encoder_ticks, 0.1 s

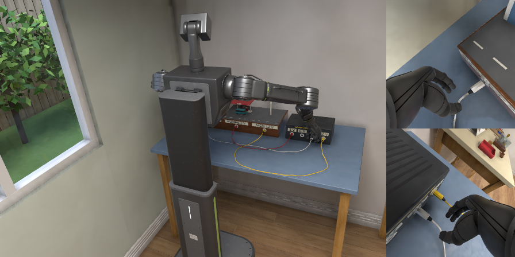R joints 63 55 -98 72 58 -63 126, 515 -438 867, 10 26 -96, 0 -97 -26, 28, tips 13 19 105, 19 59 105, 5 59 105, -8 34 55, -18 33 50. L joints 68 43 -105 85 62 -66 147, 512 250 866, 10 -42 -90, 1 -91 42, 28, tips 12 -19 105, 20 -60 106, 6 -60 106, -8 -34 55, -18 -32 50. Torso joints 859. Base. Camera -1128 -675 1806, 76 47 -46, 48 -87 -11
2767,2674,929,2868,2708,1337,3478,28,13,19,105,19,59,105,5,59,105,-8,34,55,-18,33,50,2823,2539,852,3012,2755,1299,3725,28,12,-19,105,20,-60,106,6,-60,106,-8,-34,55,-18,-32,50,859,0,0,2048

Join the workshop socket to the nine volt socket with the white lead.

2767,2674,929,2868,2709,1337,3477,28,12,19,105,19,59,105,5,59,105,-8,34,55,-17,33,50,2821,2520,857,2974,2766,1305,3705,28,12,-19,105,21,-60,106,5,-60,106,-8,-34,55,-18,-32,49,859,0,0,2048
